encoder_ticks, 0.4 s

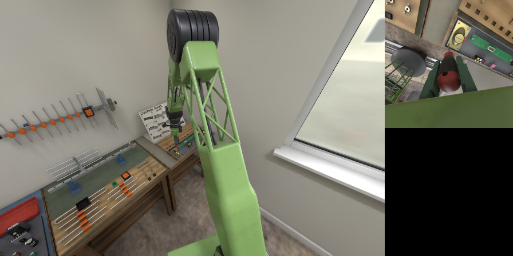R joints -7 32 117 0 31 -67, 740 81 157, 1 0 -100, 96 -28 1, 32. Torso joints 615. Base. Camera 25 170 760, 79 -23 -56, -28 -96 0
1972,2407,3374,2051,2406,1284,32,615,0,0,2048

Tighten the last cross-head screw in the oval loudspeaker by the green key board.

1972,2410,3375,2050,2405,1284,1,615,0,0,2048
